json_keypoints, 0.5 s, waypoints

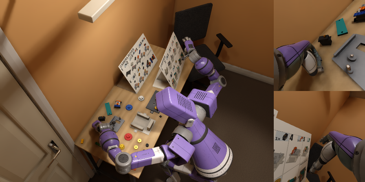R 447 -599 239, 42 -49 -77, 50 -58 64, 96, tips 15 -12 123, 21 106 124, 4 106 125, -13 107 122. L 638 284 -5, 0 0 -100, -98 18 0, 4, tips 18 -33 105, 18 -60 107, 6 -43 71, -10 -40 64. Base. Camera -19 699 1495, 34 -47 -82, -82 -57 -2
{"right": {"points": [396.5, -541.3, 331.2, 417.7, -566.0, 201.9, 476.2, -633.0, 276.4], "thumb": [15.0, -12.1, 123.0], "index": [21.1, 105.7, 124.2], "middle": [4.0, 106.4, 125.3], "ring": [-12.5, 106.8, 121.6]}, "left": {"points": [638.0, 284.7, 115.1, 626.0, 286.5, -4.9, 649.3, 282.2, -5.0], "thumb": [17.8, -32.9, 105.4], "index": [18.4, -60.0, 106.8], "middle": [6.0, -43.1, 71.4], "ring": [-9.9, -40.4, 63.8]}, "base": [0.0, 0.0, 0.000]}

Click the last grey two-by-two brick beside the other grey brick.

{"right": {"points": [396.6, -541.2, 331.2, 417.8, -565.9, 202.0, 476.3, -632.9, 276.5], "thumb": [14.9, -12.0, 123.1], "index": [21.1, 105.6, 124.3], "middle": [3.9, 106.3, 125.3], "ring": [-12.6, 106.7, 121.6]}, "left": {"points": [637.9, 284.8, 114.0, 627.6, 286.4, -5.9, 647.2, 282.8, -6.0], "thumb": [18.6, -41.7, 102.4], "index": [19.8, -51.4, 103.4], "middle": [6.1, -43.2, 66.6], "ring": [-9.9, -40.4, 59.0]}}
